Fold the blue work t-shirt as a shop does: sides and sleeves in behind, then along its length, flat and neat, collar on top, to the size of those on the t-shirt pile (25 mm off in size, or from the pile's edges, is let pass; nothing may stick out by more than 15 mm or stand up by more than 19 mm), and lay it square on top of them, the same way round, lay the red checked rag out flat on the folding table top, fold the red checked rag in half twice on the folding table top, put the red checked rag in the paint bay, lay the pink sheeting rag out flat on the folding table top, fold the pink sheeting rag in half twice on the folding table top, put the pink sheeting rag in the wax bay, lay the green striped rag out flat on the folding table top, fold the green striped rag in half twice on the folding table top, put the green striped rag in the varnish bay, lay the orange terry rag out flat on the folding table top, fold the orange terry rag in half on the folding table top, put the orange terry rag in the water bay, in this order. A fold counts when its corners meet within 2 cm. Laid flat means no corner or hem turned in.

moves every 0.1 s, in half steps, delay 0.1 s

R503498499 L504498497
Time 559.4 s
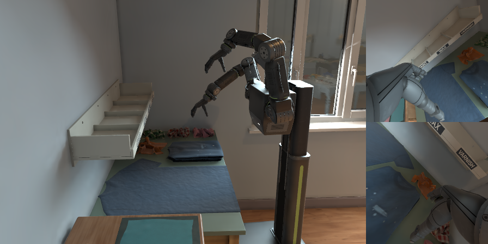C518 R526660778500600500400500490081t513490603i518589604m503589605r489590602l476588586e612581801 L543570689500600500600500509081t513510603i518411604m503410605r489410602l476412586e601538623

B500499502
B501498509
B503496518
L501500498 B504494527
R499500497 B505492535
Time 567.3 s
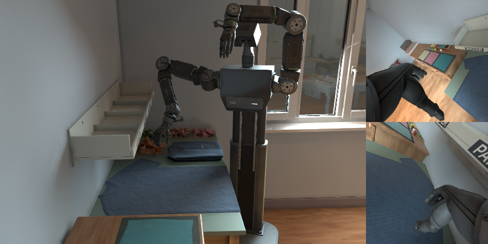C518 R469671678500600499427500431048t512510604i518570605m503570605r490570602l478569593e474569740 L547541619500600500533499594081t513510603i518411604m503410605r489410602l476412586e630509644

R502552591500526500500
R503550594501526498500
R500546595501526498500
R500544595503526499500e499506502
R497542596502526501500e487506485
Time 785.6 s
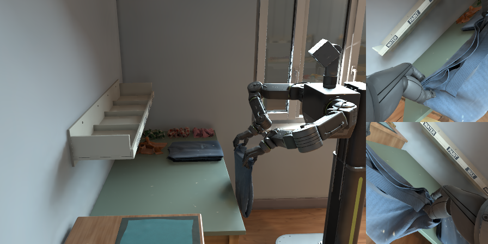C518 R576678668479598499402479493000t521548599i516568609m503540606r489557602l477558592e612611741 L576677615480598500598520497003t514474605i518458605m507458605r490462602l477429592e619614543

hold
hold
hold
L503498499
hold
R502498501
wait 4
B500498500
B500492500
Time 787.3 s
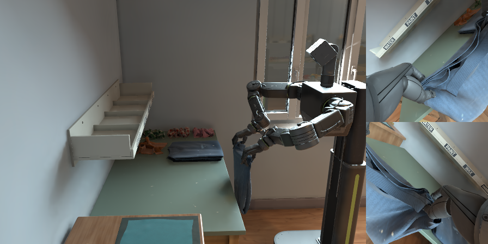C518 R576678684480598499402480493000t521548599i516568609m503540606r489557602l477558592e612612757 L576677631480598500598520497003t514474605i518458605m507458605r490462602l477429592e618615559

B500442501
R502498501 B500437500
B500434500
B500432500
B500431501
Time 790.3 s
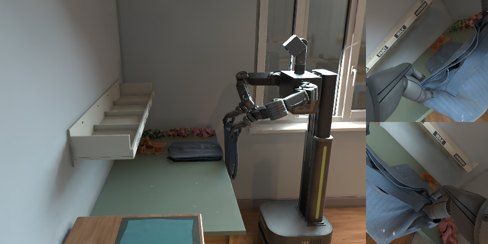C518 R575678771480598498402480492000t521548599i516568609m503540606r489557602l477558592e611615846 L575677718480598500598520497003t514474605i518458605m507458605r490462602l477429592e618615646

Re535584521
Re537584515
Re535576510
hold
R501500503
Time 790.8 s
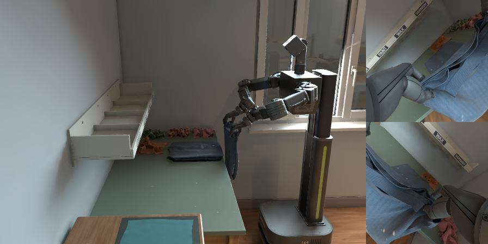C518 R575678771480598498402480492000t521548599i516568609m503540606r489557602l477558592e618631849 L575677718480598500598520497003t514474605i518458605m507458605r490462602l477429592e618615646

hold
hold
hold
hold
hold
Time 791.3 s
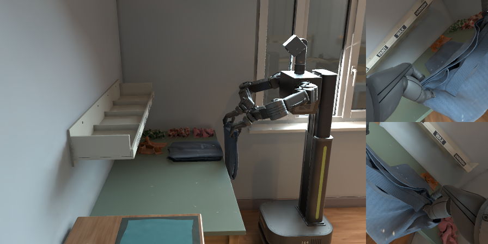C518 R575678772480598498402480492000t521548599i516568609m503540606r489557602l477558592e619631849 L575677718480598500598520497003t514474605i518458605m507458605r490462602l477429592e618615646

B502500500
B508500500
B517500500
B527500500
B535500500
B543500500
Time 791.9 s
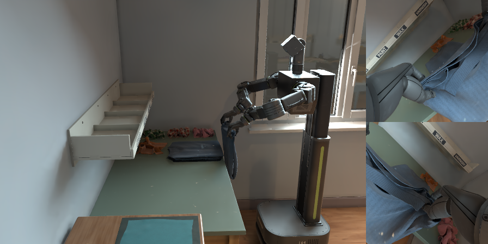C518 R567678771480598498402480492000t521548599i516568609m503540606r489557602l477558592e608631849 L567677718480598500598520497003t514474605i518458605m507458605r490462602l477429592e607615646

B549500500
B553499500
B555499500
B556500501
B555500501
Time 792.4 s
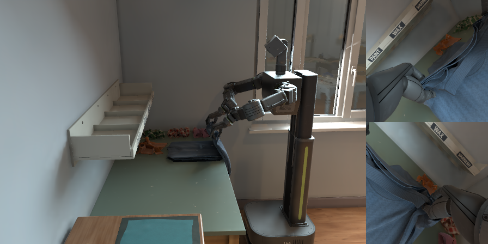C518 R539678771480598498402480492000t521548599i516568609m503539606r489557602l477558592e580631848 L540677718480598500598520497003t514474605i518458605m507458605r490462602l477429592e579615646

B551500500
B547500500
B541500500
B533500500
B524500500
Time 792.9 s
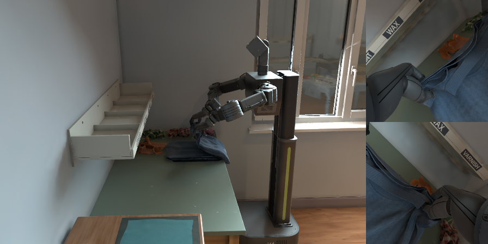C518 R514678771480598498402480492000t521548599i516568609m503539606r489557602l477558592e557631848 L514678717480598500598520497003t514474605i518458605m507458605r490462602l477429592e556614645

B514500500
hold
hold
hold
hold
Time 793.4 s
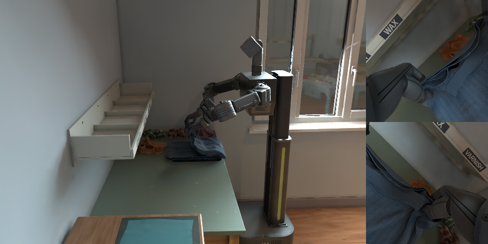C518 R510678771480598498402480492000t521548599i516568609m503539606r489557602l477558592e553631848 L510677717480598500598520497003t514474605i518458605m507458605r490462602l477429592e552614645

hold
hold
hold
hold
R502502501 L500500500
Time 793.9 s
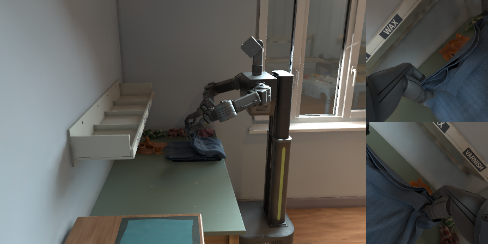C518 R509678770480598498402480492000t521548599i516568609m503539606r489557602l477558592e553631848 L510677717480598500598520497003t514474605i518458605m507458605r490462602l477429592e552615645

R496506503499500497500 L496506498499500497500
R490512502501500494500 L491514500501502494500
R486516502500500491500 L487520500500502491500
R481522502501500487500 L481526502501502487500
R477526502502500486500 L475530502500502485500
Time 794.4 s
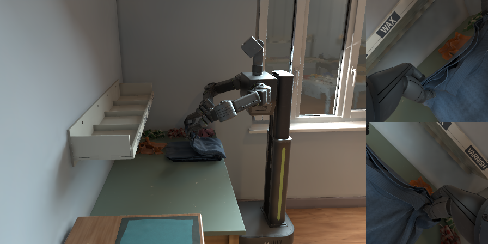C518 R507681771484599498402483492000t521548599i516568609m503539606r489557602l477558592e553632847 L508680717484599500599516497003t514474605i518458605m507458605r490462602l477429592e552615646

R474530503501500483500 L472532503499502484500
R472532503501500483500 L471532502500500482500
R472532503500500482500 L471530502500500482500
R473530501501500483500 L469530501500500482500
R471530500500500480500 L469530501500500480500e482496525
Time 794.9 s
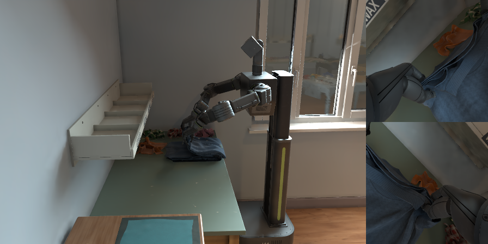C518 R502687771496600499400496491000t521548599i516568609m503539606r489557602l477558592e551632845 L502687717496600500600504496003t514474605i518458605m507458605r490462602l477429592e549616649

R470530499502500481500 L470530499500500480500
R469530501500502480500 L468530498500500480500
R468528503500502480500 L468530498499498479500
R466528502501500478500 L469530501499498478500
R466528502502500477500 L471528502498496477500
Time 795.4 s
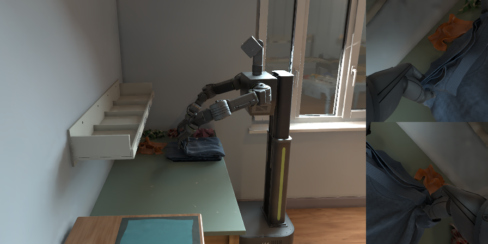C518 R495695771512599501401512492000t522548599i516568609m503539605r489557602l477558592e547632839 L495695717513599499599487497003t514474605i518458605m507458605r490462602l477429592e545616655

R466530502503500475500 L469528501499496473500
R468528503502502472500 L470528499500496471500
R470526504502502472500e475498455 L473526501500496471500
R476520504501504474500e476498456 L478522501500496476500
R481516502500504480500 L484516501500496480500
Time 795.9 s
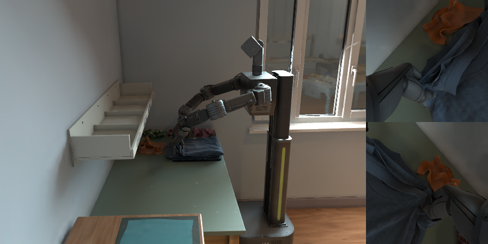C518 R490700772530595502405530492000t522548599i516568609m503539605r489557602l477558592e543633831 L490700717530595500595470499003t514474605i518458605m507458605r490462602l477429592e542619663

R488510501500502487500 L488510501500496487500
R495508502502502492500
hold
R502504501
hold
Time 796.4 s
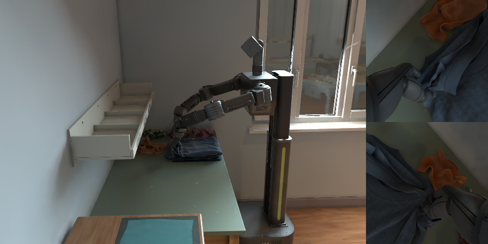C518 R487701772538593502408538494000t522548598i516568609m503539605r489557602l477558592e541633828 L488702717538593501593462501003t514474605i518458605m507458605r490462602l477429592e540620666

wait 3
R502500501 L502498501
R502498501 L502494501
R502492501 L500490500
R502486501 L500484500
R500480500 L498480499
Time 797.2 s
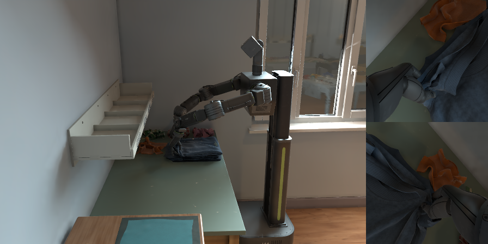C518 R487701772538593502408538494000t522548598i516568609m503539605r489557602l477558592e541632828 L488701717538593501593462501003t514474605i518458605m507458605r490462602l477429592e540619666

R496476500 L496476498
R491476500 L492476498
R487478499 L485478500
R483484499 L479484501
R481488498 L478490501e490496522
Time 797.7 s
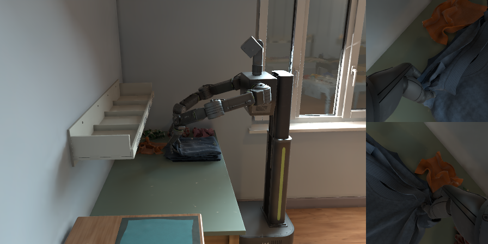C518 R485696772538592502408538494000t522548598i516568609m503538605r489557602l477558592e540630827 L486696717537593500593463501003t514474605i518458605m507458605r490462602l477429592e540617666

R480496500 L478498501
R482504500 L480504500
R487512500 L485512500
R491518500 L489518499
R496520500 L494520499
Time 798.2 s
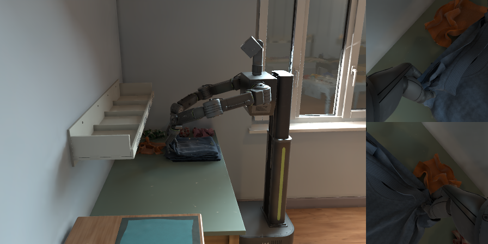C518 R482697772538592502408538494000t522548598i516568609m503538605r489557602l477558592e539631824 L482697717538593501593462501003t514474605i518458605m507458605r490462602l477429592e539618670

R497518501 L496518498
R500514500 L498514499
R500510500 L500510500
hold
L502504501
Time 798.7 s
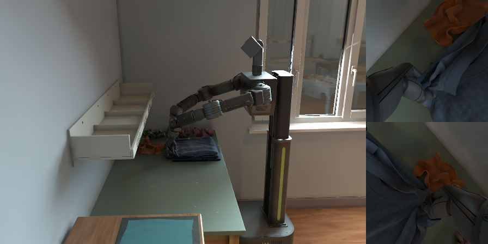C518 R481700772538592502408538494000t522548598i516568609m503538605r489557602l477558592e539632823 L481701717538593501593462501003t514474605i518458605m507458605r490462602l477429592e539620671

hold
hold
hold
R502500501499500502500t496514491i501498500m502491495 L502498501499500502500t503464481i497520489r501503498
R500498500500500504500t494502498i501499499m500501499r500505501l500504501 L502498501500500504500t501476490i498509496m497501498r499494501l500499500
R498498499500502509500t492476506i501505498m499522501r500512501l500511501 L500498500500500509500t499502499i500486501m497484501r497474503l500496499
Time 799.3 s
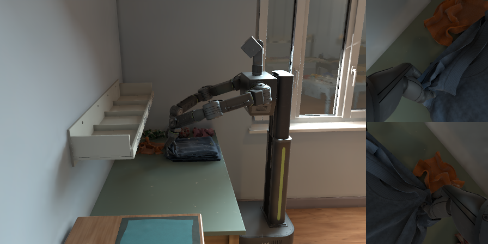C518 R481700772537593502407537494000t522548598i516569608m502538605r489557602l477559592e540632823 L480701717537593500593463501003t514473605i518457606m506457606r489461603l477428592e539620671

R496496500500502513500t492461507i501506498m501536501r500514501l500517499 L499498497499500513500t499522500i500469501m498468501r498466500l500494499
R495496502500504518500t491454505i501509497m500534500r500512500l500512499 L497496496499500517500t499527500i500470499m499473500r501467499
R492496503499504522500t495464500i501505497m502522498r500509499 L495494497500500520500t500525499i500477497r502482498
R492496503499504522500t498485499i501502499m501508499l500503499e503496512 L494494499501500522500t500510499i500491498m499492498r501493498
R490496502500504524500t500497500m501502500 L491494500501500522500t500502500i500498500m500497499r501499499
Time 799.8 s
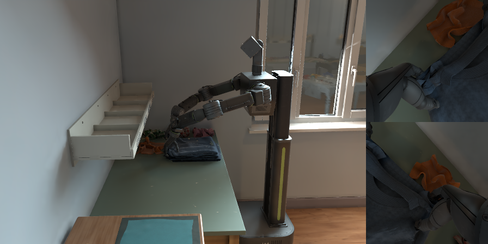C518 R478700772526597501403526496064t512500604i518576605m503577605r489575602l477576592e541633826 L479700717526597500597474501061t513498604i518424605m503426606r489424603l477422591e539620668

R486496502500504524500i500499500m500499500r501500500l500501500 L491496500501500522500
R485496504500504524500t501508501i500495500m500497500r500495500l500496500 L490496498500500524500i500501500
R484496501498502523500t501515500i499492500m500495500 L490498498500500524500t500499500e503500493
R484498501500500524500t501521499i499489500m500494500 L487498499500500524500e501502498
R484498501500500524500t500514499m500495500r500496500l500497500 L486498498500500524500
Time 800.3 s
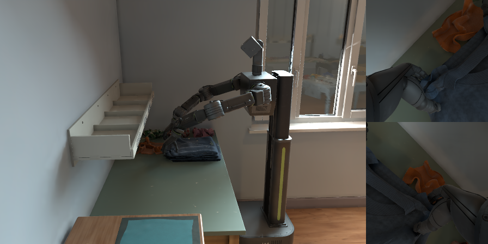C518 R475700772511599500401511498049t513511605i517570605m503573605r489571602l477572592e542633828 L476700717511599500599489501060t512497605i518424605m504425605r490423602l477423591e540619666

R485498504500500524500t500508498i500492499m500492499r500492500l500493500 L486498498501500522500
R483498503500500524500i500494499m500491499r500488500l500489500 L484498497501500522500
R482498505500500524500t500499500m500493500r500490500l500490500 L482498496500500524500
R479498503500500524500r500493500 L478498496500500524500
R477500502499500522500t499497501m500498501r500496500l500496500 L476498495500500524500
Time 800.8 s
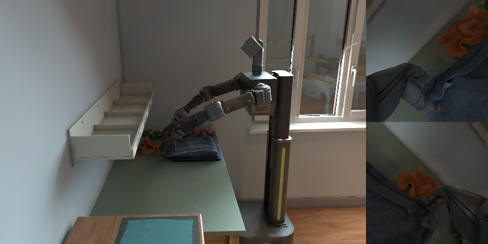C518 R470700773494600500400494498027t513521604i517560604m503562605r489559602l477560592e543635829 L472700716495600499600506501060t512497605i518424605m504425605r490423602l477423591e541622665

R472498503500500520500t499494501i501505501m500502501r500506500l500507500 L473500496501500521500
R472498503500500518500t499489500i501511501m500508500r500510500l500512500 L472500498500500518500
R471500504500500515500t500484500i501515501m500514500r500517500l500515500 L470498499500500513500
R471502504500500513500l500510499 L470500497500500513500
R471500504r500509500 L469500496499500511500e495508520
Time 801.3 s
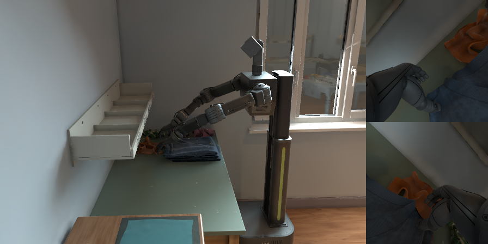C518 R464700773481598500402481498051t513508604i518572606m503572606r489570603l477573592e543637828 L465700715482598499598518501061t512497605i518424605m504425605r490423602l477423591e542625666

R472500503500500509500l500503499 L469500496500500509500e495506520
R475498502l500501500 L470498497e491504524
R477500502 L475500497500500504500
R481498502l500500501 L479498497
R489498499l500501500 L485496500
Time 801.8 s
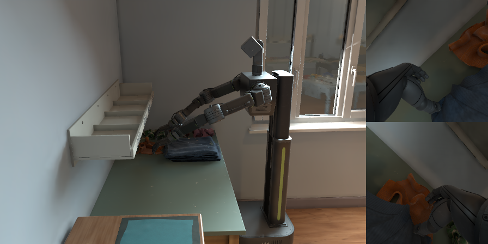C518 R457700774477597500403477498060t513502604i518575606m503576605r489576602l477576591e542638824 L458700715477597500597523501060t512497605i518424605m504425605r490423602l477423591e540626670

R496490500500500500500 L492488498500500500500
R501480498499500497500 L500480500499500497500
R504464500499500493500e489472504 L504464500499500493500
R508452497501500487500 L506450501500500487500
R514442498500500480500 L515442500500500480500
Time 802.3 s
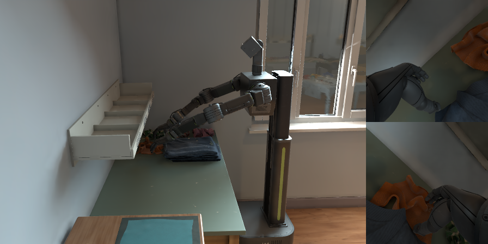C518 R457695774480598499402480498060t513503604i518575606m503576605r489576602l477577591e541634825 L457695714480598499598520501060t512497605i518424605m504425605r490423602l477423591e540622670

R525440494501500474500 L523440502501500474500
R541446493501500470500 L542444504501500470500e498442486
R556454493500500467500 L559452506500500467500e498448486
R571464494499500469500 L572462507499500469500e506454478
R580472493499500469500 L580472509499500469500e508466477
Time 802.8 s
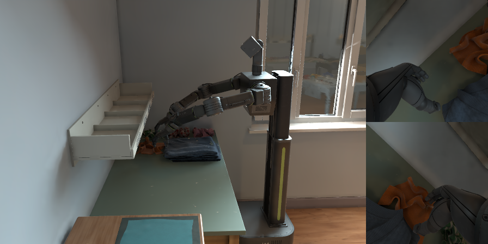C518 R464686773497600500400497499060t513503604i518575606m503576605r489576602l477577591e540627829 L464686715498600500600502501060t513497605i518424605m504425605r490423602l477423591e539611666

R585480493500500471500 L583480510500500471500e507474479
R587488492501498474500 L583488510501500474500e507478481
R580492493501500478500 L578492508499500478500
R570494493500500480500e506492516 L568494505500500480500
R554494497500500485500e502486510 L553496505500500485500
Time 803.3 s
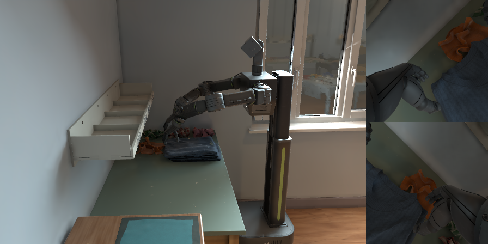C518 R483683771516599500401516498060t513503604i518575606m503576605r489576602l477577591e542625834 L482682717516599500599484501060t513497605i518424605m504425605r490423602l477423591e541607661

R539496496501500489500e498484504 L539498503501500489500
R525498498e497488501 L523500502
hold
hold
hold
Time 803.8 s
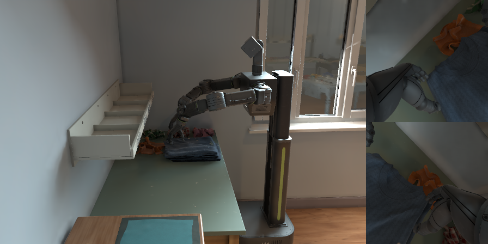C518 R488682771521598500402521498060t513503604i518575606m503576605r489576602l477577591e542622835 L487682718521598500598479501060t513497605i518424605m504425605r490423602l477423591e542606660

hold
B496501500
B485502499
B471504498
B457507497
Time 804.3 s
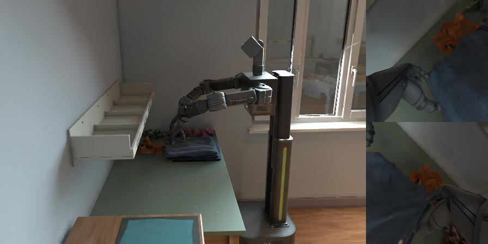C518 R495683771521598500402521499060t513503604i518575606m503576605r489576602l477577591e548622835 L494683718522598500598478501060t513497605i518424605m504425605r490423602l477423591e548606659

B448509497
B443509497
B445508497
B453507497
B465506497
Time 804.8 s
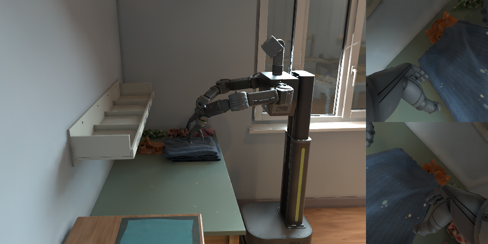C518 R523682768520598500402520500060t513503604i518575606m503576605r489576602l477577591e576622831 L521682715521598500598479500060t513497605i518424605m504425605r490423602l477423591e574606657

B479503498
hold
hold
hold
hold
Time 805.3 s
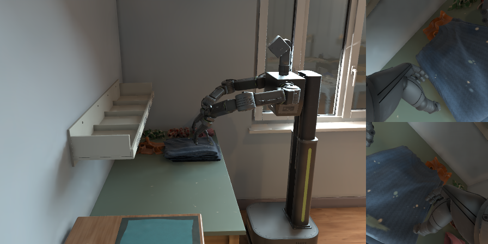C518 R526683768521598500402521500060t513503604i518575606m503576605r489576602l477577591e582622831 L525683715521598500598479500060t513497605i518424605m504425605r490423602l477423591e579606656

hold
hold
hold
hold
R504502500 L505502503
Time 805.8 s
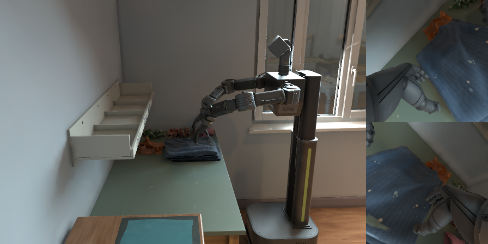C518 R527682768521598500402521500060t513503604i518575606m503576605r489576602l477577591e582622831 L526682715521598500598479500060t513497605i518424605m504425605r490423602l477423591e579606656

R513504501 L514504504
R521508503 L523508507
R528512502 L531512510
R534518503 L540518514
R540522503 L547524518500498500500
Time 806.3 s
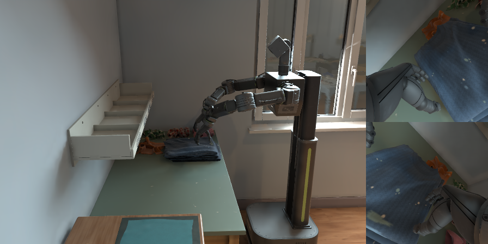C518 R531685768520598500402520500060t513503604i518575606m503576605r489576602l477577591e583623833 L531685717521598500598479500060t513497605i518424605m504425605r490423602l477423591e580607656

R545526503500498500500 L552526520
R545526503 L554526521
R546524501498498499500 L554524521
R545524503 L552524520e496512509
R543522502e510508511 L548522520
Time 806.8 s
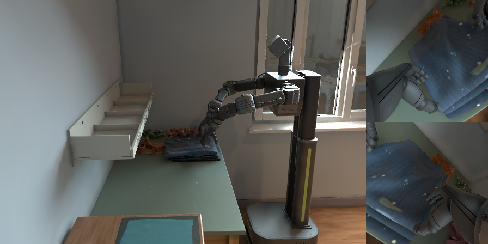C518 R539690769521598500402521499060t513503604i518575606m503576605r489576602l477577591e586627837 L540690721521598500598479501060t513497605i518424605m504425605r490423602l477423591e579610656

R537520502 L543520518
R529514500 L535516514
R522510501 L527512508
R513506500
hold
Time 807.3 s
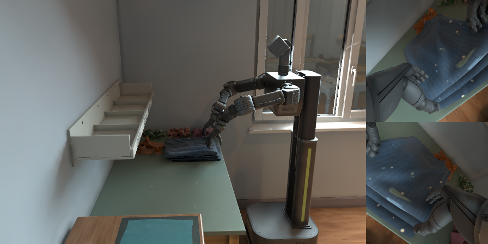C518 R545693770521598500402521499060t513503604i518575606m503576605r489576602l477577591e588628838 L547693724521598500598479500060t513497605i518424605m504425605r490423602l477423591e579612657

L504500500
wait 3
R503500499 L503500499
R503502499 L503502499
L502504501
R502502501
R502502501 L502502501
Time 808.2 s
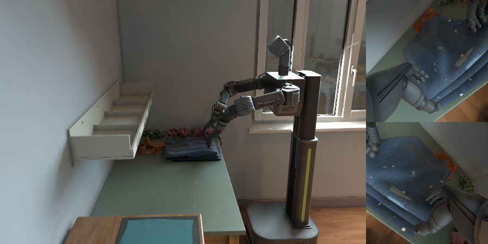C518 R545694769521598500402521499060t513503604i518575606m503576605r489576602l477577591e588628838 L547694724521598500598479500060t513497605i518424605m504425605r490423602l477423591e579613658

R502504501 L503502499
L503502499
R503504499 L503504499
hold
R503504499 L502504501
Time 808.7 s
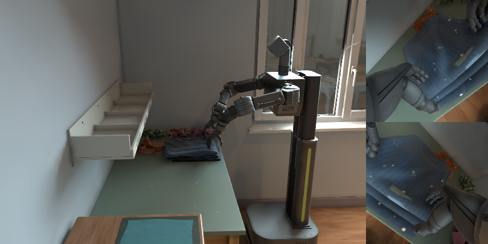C518 R545694770521598500402521499060t513503604i518575606m503576605r489576602l477577591e588628838 L547695724521598500598479500060t513497605i518424605m504425605r490423602l477423591e579613658

hold
R502502501 L500502500
R502502501 L501502498
R502504501 L503504499
hold
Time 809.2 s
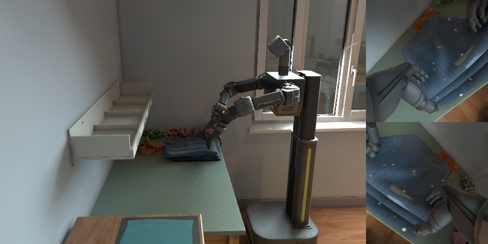C518 R545695770521598500402521499060t513503604i518575606m503576605r489576602l477577591e588629838 L547695724521598500598479500060t513497605i518424605m504425605r490423602l477423591e579614658

R501504498 L503504499
hold
hold
R503500499
L502500501
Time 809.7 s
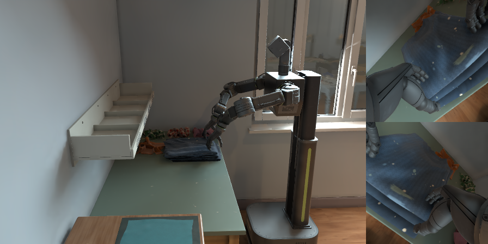C518 R545696769521598500402521499060t513503604i518575606m503576605r489576602l477577591e588629838 L547696724521598500598479500060t513497605i518424605m504425605r490423602l477423591e579614658

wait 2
R502502501 L503502499500498500500
R502506501500498500500 L503506499
R502512501 L503512499
R503514499 L502514501
R501512498 L500512500
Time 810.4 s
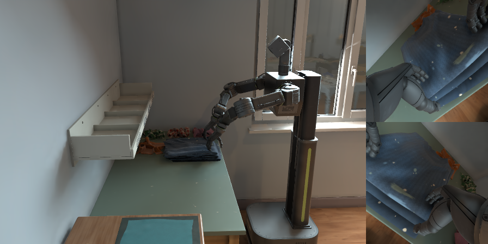C518 R545698769521598500402521498060t513503604i518575606m503576605r489576602l477577591e588630838 L547698724521598500598479501060t513497605i518424605m504425605r490423602l477423591e579615658

R501508498 L500508500
R502506501 L503506499
R502504501 L503504499
R502504501i499501500 L503504499r500501500
hold
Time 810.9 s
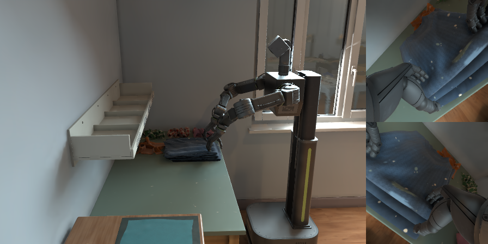C518 R545699770521598500402521498060t513503604i518575606m503576605r489576602l477577591e588631837 L547699724521598500598479501060t513497605i518424605m504425605r490423602l477423591e579616659

Ri499501499
hold
Lm499499500
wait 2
R503502499 Lm500499500
L503502499
hold
Ri501500501
Rm500501500 Li500501501
Lr500501499
hold
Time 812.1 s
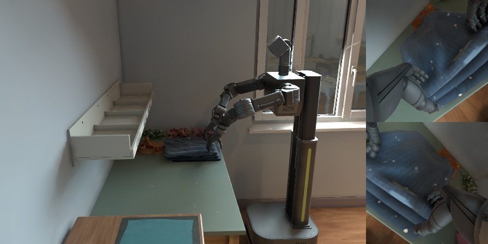C518 R545700769521598500402521498060t513503604i518575606m503576605r489576602l477577591e589631837 L547700724521598500598479501060t513497605i518424606m503424605r490424602l477423591e579616659

Ri500501500
hold
Lr500499501
Rr501500499 Li500500499
R504502500 L504502500
R507502499 Lm500499501
R511502501 L509502500
R513502500r499500501 L511502501
R515502500m500499500 L513502500i501501500
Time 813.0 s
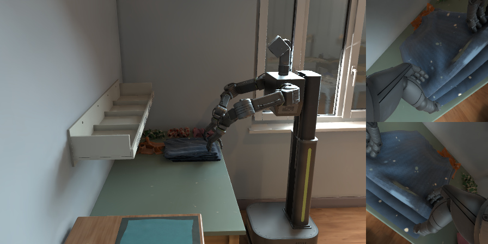C518 R546700769520598500402520498062t513503604i518577606m503577605r490576602l477577591e589631838 L548700724520598500598480501061t513497605i517424605m503423606r490424602l477422591e579617659

R515502500501500498500 L513502500
R515502500i500498499 L513502500
R513502500m500497500 Lm500503500
Ri500497499 L509502500
R507502499i500497500m500497500 Li499500501m500505500
